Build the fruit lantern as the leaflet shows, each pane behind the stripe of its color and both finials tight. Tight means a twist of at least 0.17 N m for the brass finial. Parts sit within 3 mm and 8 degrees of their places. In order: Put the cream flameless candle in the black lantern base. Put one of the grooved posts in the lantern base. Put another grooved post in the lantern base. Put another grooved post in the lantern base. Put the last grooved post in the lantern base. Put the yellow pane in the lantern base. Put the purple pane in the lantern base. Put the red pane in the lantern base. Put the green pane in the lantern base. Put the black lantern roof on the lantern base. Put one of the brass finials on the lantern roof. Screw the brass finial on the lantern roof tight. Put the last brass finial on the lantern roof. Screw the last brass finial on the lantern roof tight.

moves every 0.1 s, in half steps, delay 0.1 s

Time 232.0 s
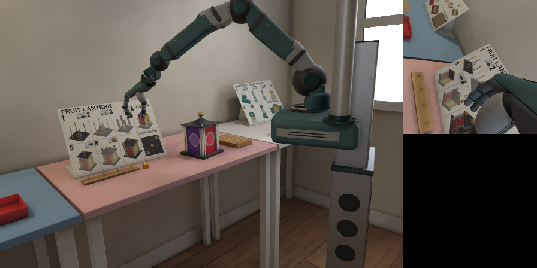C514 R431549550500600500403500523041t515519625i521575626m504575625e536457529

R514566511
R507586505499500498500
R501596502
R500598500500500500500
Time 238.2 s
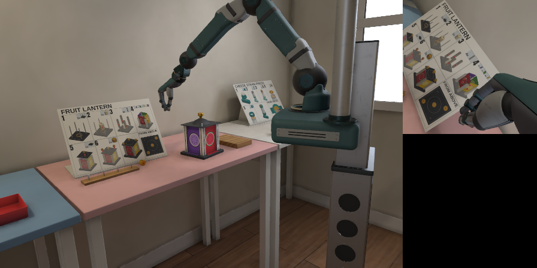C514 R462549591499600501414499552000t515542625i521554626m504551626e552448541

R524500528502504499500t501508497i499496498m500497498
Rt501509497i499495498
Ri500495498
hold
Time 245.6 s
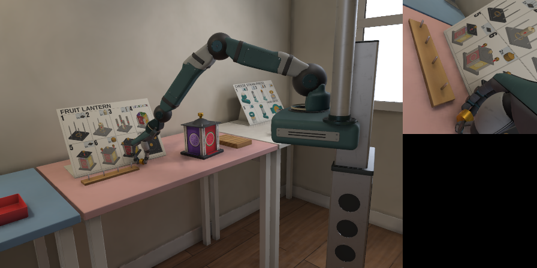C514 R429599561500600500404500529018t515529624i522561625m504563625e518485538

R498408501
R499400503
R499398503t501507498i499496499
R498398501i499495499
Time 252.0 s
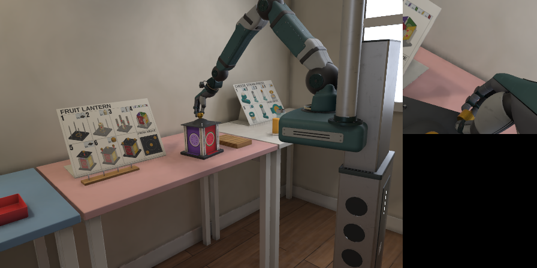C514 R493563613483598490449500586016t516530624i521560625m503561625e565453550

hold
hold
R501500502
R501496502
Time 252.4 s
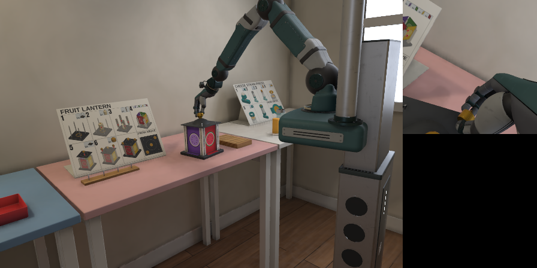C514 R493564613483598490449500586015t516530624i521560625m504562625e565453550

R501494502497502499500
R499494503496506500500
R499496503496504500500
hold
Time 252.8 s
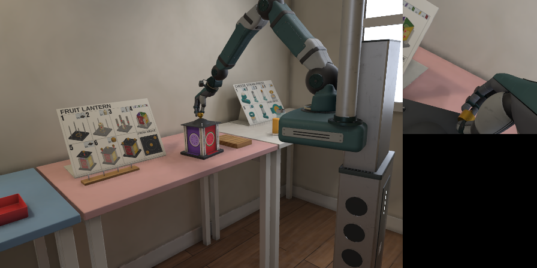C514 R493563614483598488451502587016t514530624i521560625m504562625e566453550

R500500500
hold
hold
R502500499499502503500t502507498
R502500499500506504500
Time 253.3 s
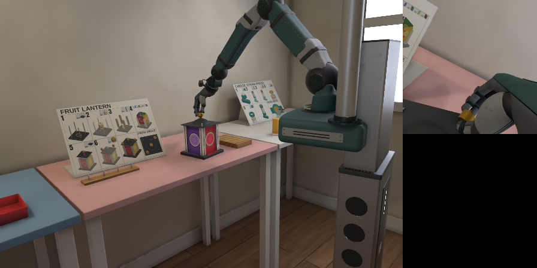C514 R493563614483598488451502587016t514530624i521560625m504562625e565453550

R502498499498506505500
R502500499498506505500
R502500499498506505500
R502500499500506504500
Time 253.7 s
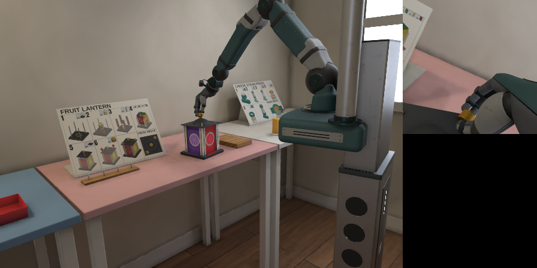C514 R494563613479597488456501590016t515531624i521560625m504562625e566452550

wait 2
R500500500500500500500
hold
R500500500
R500500500499500498500
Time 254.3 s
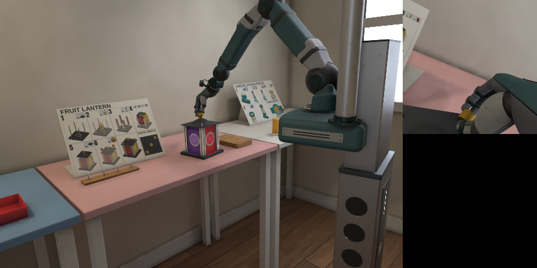C514 R494563613477597488457501590016t515531624i521560625m504562625e566452549

R498502501
R498504501
R501504502
R501506502
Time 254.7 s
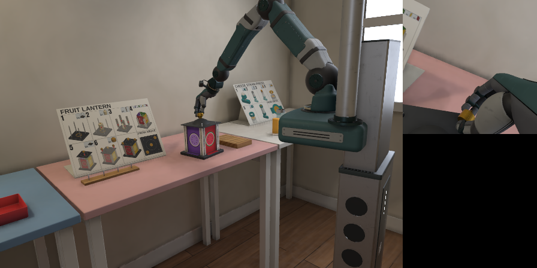C514 R493563613478597488457501590015t515531624i521560625m504562625e566453550

R500510500
hold
hold
hold
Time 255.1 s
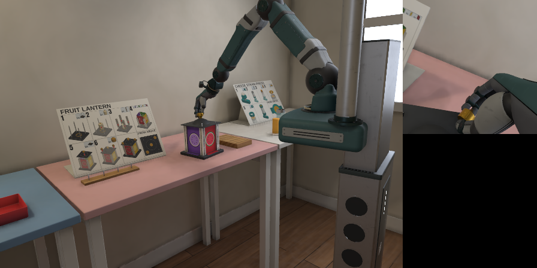C514 R493564613477597488457501590015t516531624i521560625m504561625e565453550

R503500501
R503494501
R500486500
R500474500
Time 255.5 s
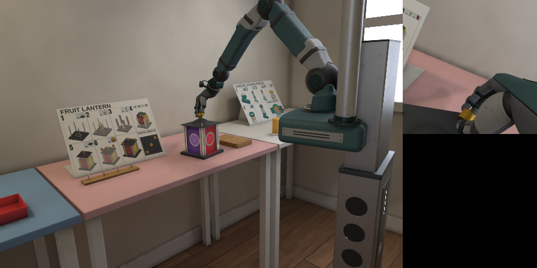C514 R494563614478597488457501590015t516531624i521561625m504561625e566452550

R499450498
R495430496500498500500
R484424477504490500500t501506499m500498499
R470436455509480500500
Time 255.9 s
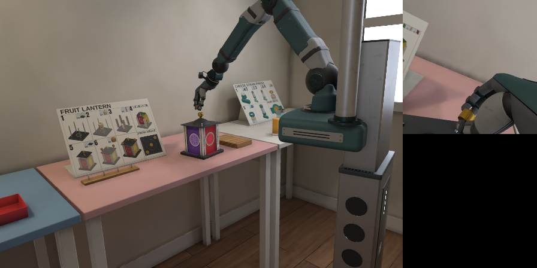C514 R493552613478597488456501590015t516531624i521561625m504561625e569449546

R459464438514474502500
R452488430517470502500
R451500424517470502500
R453500418517470502500
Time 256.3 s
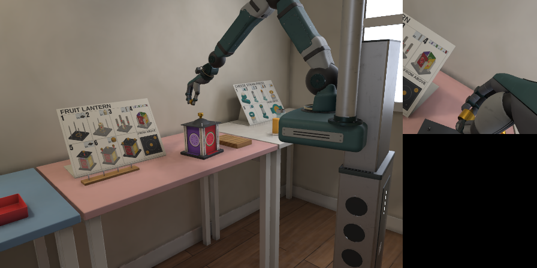C514 R484545600479598495439491579015t516531624i521561625m504561625e571445539

R458500414517470502500
R459500413517470502500
R462498414518470504500
R466498412518470504500
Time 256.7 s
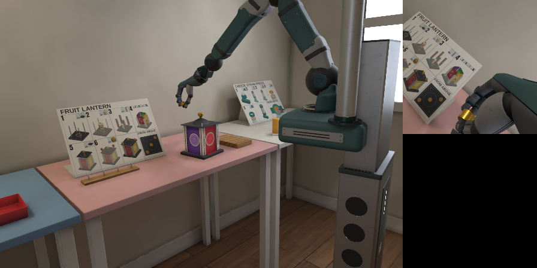C514 R475545581477597504422479559015t516531624i521561625m504561625e569443532

R469500410518470504500
R472506411517470507500
R475522412517472507500
R480542418514474506500
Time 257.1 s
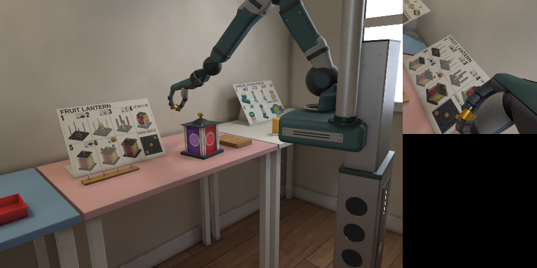C514 R469547563471595511412469537015t516531624i521561625m504561625e567443527

R486570442511482503500
R492592468506490503500
R497602486
R499602494
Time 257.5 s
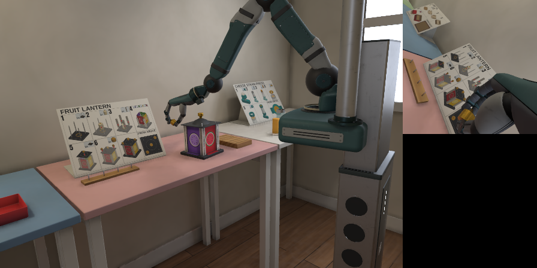C514 R467565555468594514410465527015t516531624i521561625m504561625e555451529

R498602496
R499600498
R500582500
R500558500
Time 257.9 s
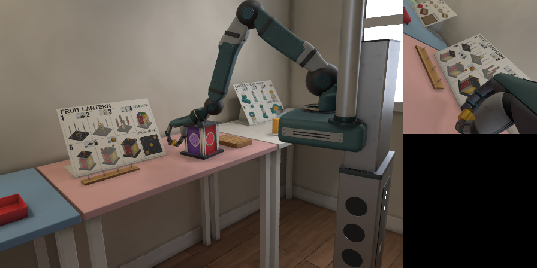C514 R467584555468594514410465527015t516531624i521561625m504561625e544461532

R502530499
hold
hold
hold
R502522499501500502500
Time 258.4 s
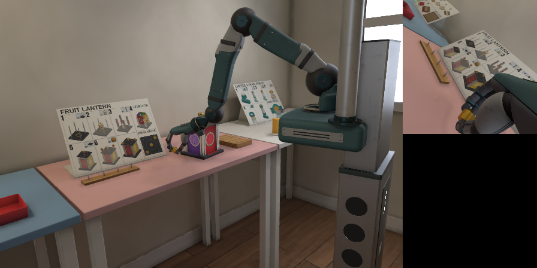C514 R467589555468594514410465527015t516531624i521561625m504561625e539467534

R503544496503498505500
R503552496
R501548497502498504500
R502532499
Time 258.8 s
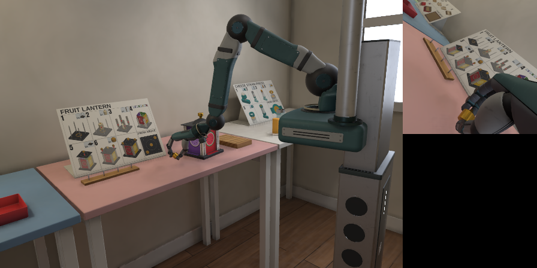C514 R467597554466593515411463526015t516531624i521561625m504561625e535474535

R500518500
R500508500
R500506500500500500500
R501504502
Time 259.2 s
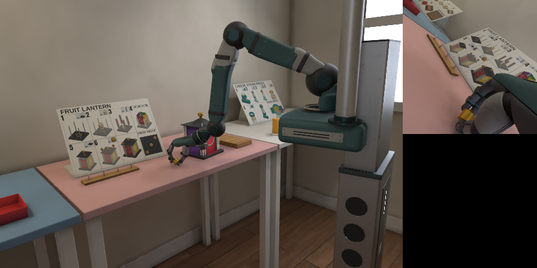C514 R467602554465592515411462525015t516531624i521561625m504561625e532478536

R501504502
hold
hold
R502502499t500502499i500497499
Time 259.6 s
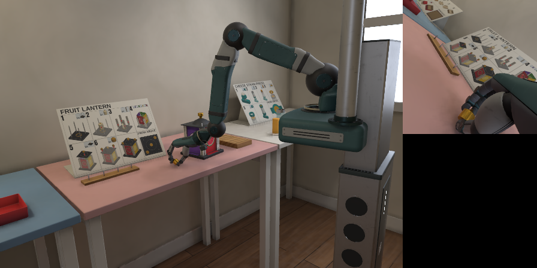C514 R467602554465592515411462525014t516532624i521561625m504561625e532479536

R504502498t500499500i500499500m500499500
R505502497t500497500i500502500m500502500
R508500498
R508500498
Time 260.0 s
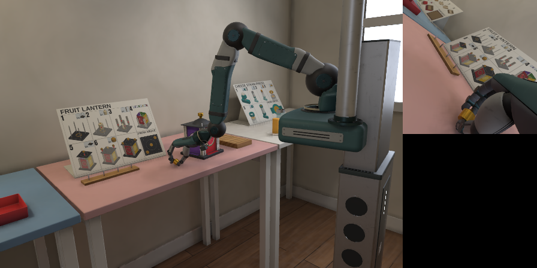C514 R468602554465592515411462525016t516531624i522562625m504562625e532479536

R506500499
hold
hold
Rt500498501
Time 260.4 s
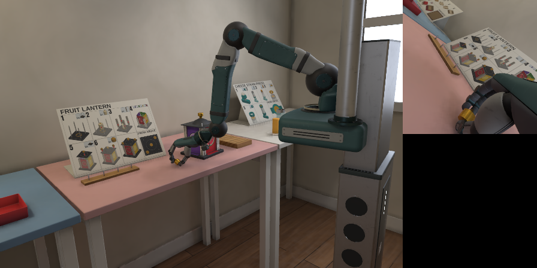C514 R469602554465592515411462525018t516530623i522563625m504563625e532478536

hold
R500502500
R500504500
R500506500t500497501
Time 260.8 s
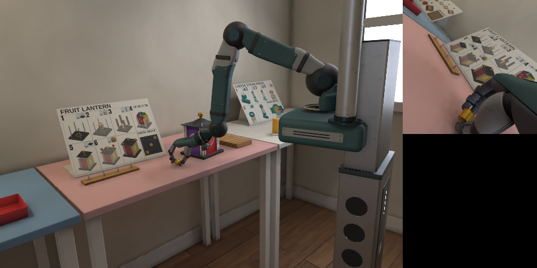C514 R469602554465592515411462525018t516531624i522563625m504563625e532478536

hold
R502508499
R504508498t500496501
R505508497t501495501
R507506496t501494501
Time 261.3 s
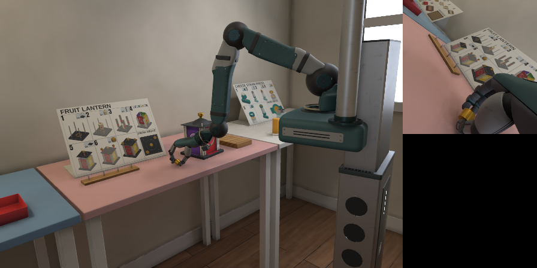C514 R469602554465592515411462525016t515532624i522564625m504564625e532478536

R509506495t501492501
hold
Rt501491501i500498499
Rt501491502
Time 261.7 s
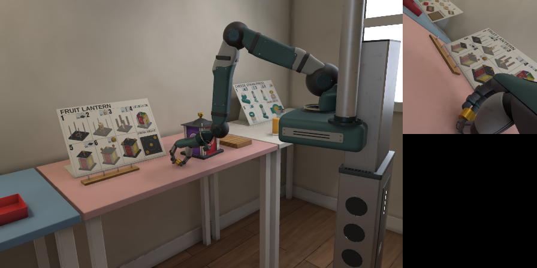C514 R470603553464592515411462525017t516532623i522564625m504564625e532478536

Rt501490502
Rm500499499
Rt501490502
Rt501489502i499499500
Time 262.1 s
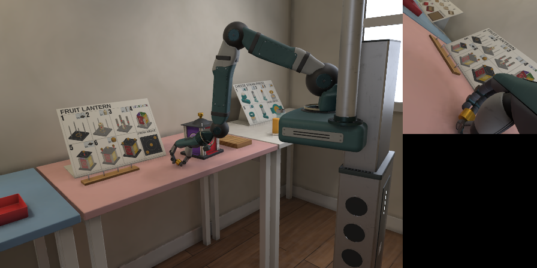C514 R470603553464592515411462525017t516531623i522563625m504563625e532478536

Rt501486502i499502500m500503500
R506502499500500496500t501485502i500503500m500504500
R508500498499500494500t501484502
R510502497499500494500m500501500
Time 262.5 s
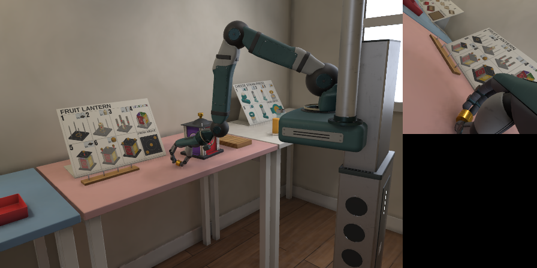C514 R471602553466593515411463525023t517527624i521565625m504566624e532478536

R507504496497500495500t500488502
R507506496
R508506498
R508506498501500497500t500491501
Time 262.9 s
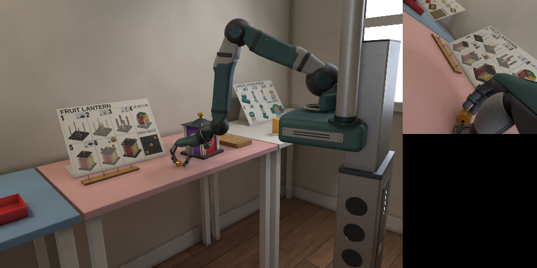C514 R472602552468594514410466526027t517524624i521566625m504567624e533476535

hold
Rt499492501
R502506499500500500500
hold
R502502499t499493501m500499501
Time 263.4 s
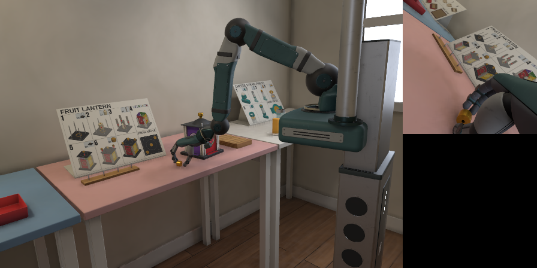C514 R472602552469594514409466525027t517524624i521566625m504567624e534476535

R503494501
R503486501t499494500
R503480501498500496500t499499500
R506480499495500487500t500506499i500501500m500501499
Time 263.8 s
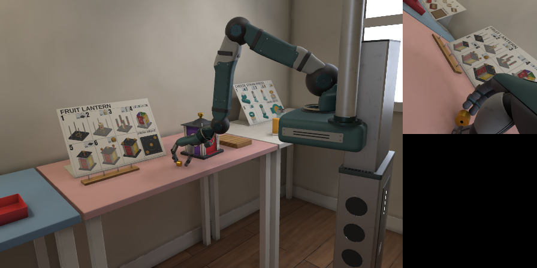C514 R473600552469594514409467526033t516518625i521566625m504566625e534474535

R512482496493500477500t500507500m500502500
R516484496490500472500t500506499
R516486496489500470500i500501501
R512488498491500473500
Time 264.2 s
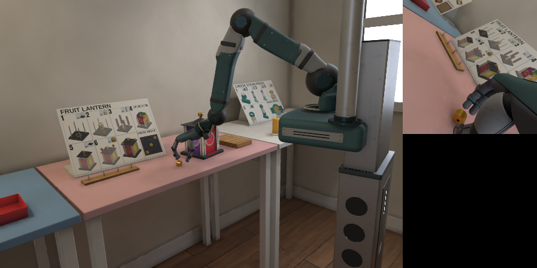C514 R475597551483598509406481527028t516524625i521567625m504568625e539467533

R509492500493500481500
R504496500
R502498499498500496500
hold
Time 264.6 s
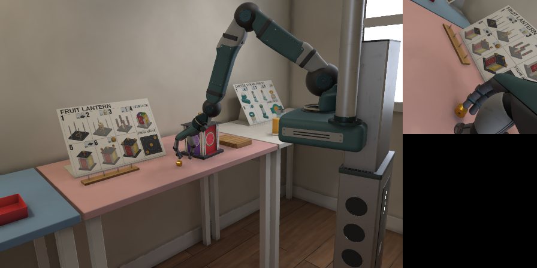C514 R478595551497600504404496528027t516526624i521568626m504568625e542463532

R500500500500500500500
R501502502498502501500
R499510503494510505500
R496516502488516508500
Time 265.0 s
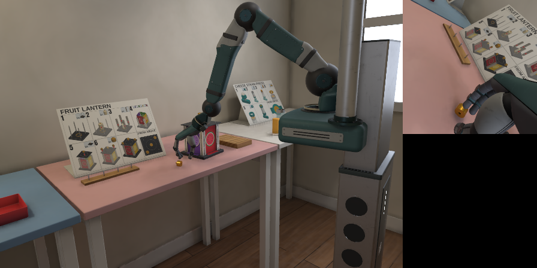C514 R478595551498600504404497529027t516526624i521568626m504568625e542463532

R496516502492512506500
R498512501
R500508500
R500506500
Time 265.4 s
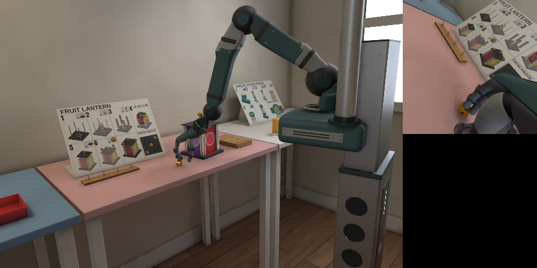C514 R477598551494600499407494536027t516526624i521568626m504568625e540466534

R501508502
R503510501
Ri499501500
Ri499502500
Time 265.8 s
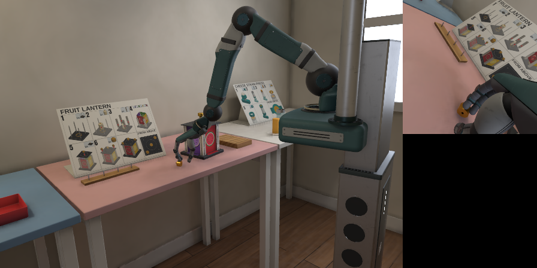C514 R477598551493600499407493536027t516526624i521567625m504568625e540466534

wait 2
R503506501
R504506500
R506506499
R509504500
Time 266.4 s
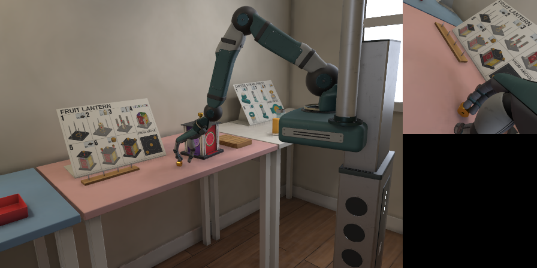C514 R478598551493600499407493536028t516526624i521568625m504569625e540466534

R512506498i500501501
R512506498
R512508498i500499500
R512508496
